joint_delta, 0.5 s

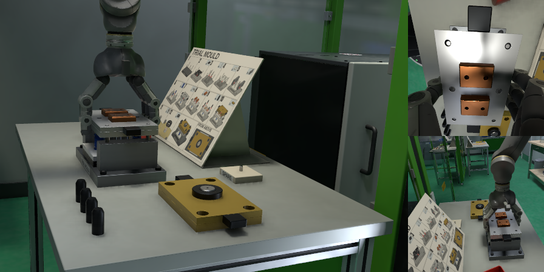R joints 26 32 8 118 -17 35 -12, 500 -158 104, 0 0 -100, 99 -17 0, 118, tips 0 -73 176, 30 68 178, 0 68 178, -30 68 178. Torso joints 810. Camera 41 -1190 340, 55 81 -22, 83 -55 5

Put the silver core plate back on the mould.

R499498500502500499501485t500535500i500477500m500478500r500478500
